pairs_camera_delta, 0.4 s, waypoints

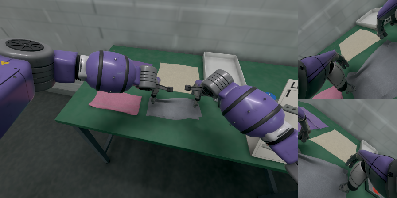R 217 -2 633, 0 64 77, 21 -75 63, 60, tips 15 9 124, 24 84 126, 7 85 126, -10 40 66. L 27 -17 648, 0 64 77, -20 75 -63, 60, tips 15 -10 125, 23 -84 125, 6 -85 125, -10 -40 66. Base. Head 12 50. Camera 540, 0 -64 -77

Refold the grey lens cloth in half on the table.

R: position x=+1 y=-1 z=+4 rotation rx=+0.0 ry=-0.6 rz=-0.8 grip=-2 thumb thumb_x=+0 thumb_y=+3 thumb_z=+0 index index_x=+0 index_y=-3 index_z=+0 middle middle_x=+0 middle_y=-3 middle_z=+0 ring ring_x=+0 ring_y=+0 ring_z=+0 | L: position x=+0 y=+1 z=+2 rotation rx=+0.0 ry=-0.6 rz=-0.8 grip=-1 thumb thumb_x=+0 thumb_y=-2 thumb_z=+0 index index_x=+0 index_y=+3 index_z=+0 middle middle_x=+0 middle_y=+3 middle_z=+0 ring ring_x=+0 ring_y=+0 ring_z=+0 | base forward=+0 left=+0 turn_left=+0.0
